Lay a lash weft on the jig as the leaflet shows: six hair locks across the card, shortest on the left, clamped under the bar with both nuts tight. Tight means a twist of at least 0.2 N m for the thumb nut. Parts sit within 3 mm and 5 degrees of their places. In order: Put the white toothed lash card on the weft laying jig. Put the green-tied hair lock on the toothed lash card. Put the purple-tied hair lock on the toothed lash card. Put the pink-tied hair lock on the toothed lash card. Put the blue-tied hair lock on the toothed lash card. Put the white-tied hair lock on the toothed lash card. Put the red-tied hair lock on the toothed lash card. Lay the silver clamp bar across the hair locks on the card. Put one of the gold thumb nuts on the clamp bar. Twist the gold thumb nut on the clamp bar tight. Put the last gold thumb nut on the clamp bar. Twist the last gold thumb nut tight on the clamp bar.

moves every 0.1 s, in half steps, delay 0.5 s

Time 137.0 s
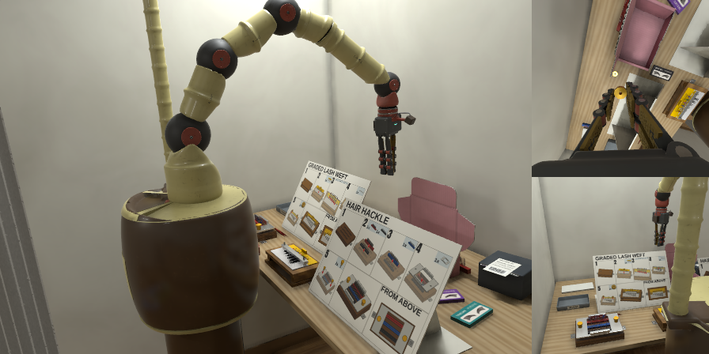C514 R592592601502600501433502426023e510466572

R397570440500472500500
R401576442499472502500
R403576443497474501500
R405578442498478499500
R407580442500480500500
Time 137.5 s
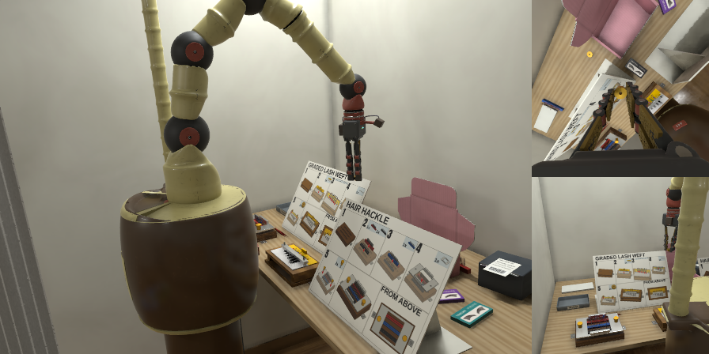C514 R561594586501600501457501410023e490452564

R410582446500484500500
R417580451500488500500
R431570458500492500500
R446558469
R465544479498498499500
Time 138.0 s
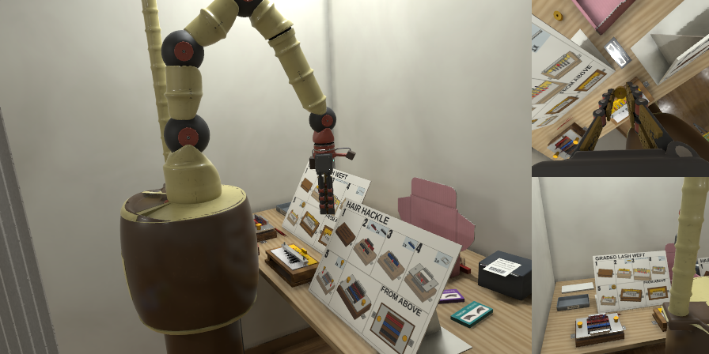C514 R535616571501600500480500402023e486453559

R479532487
R488522493
R495516496500500500500
R497510497
R497504497
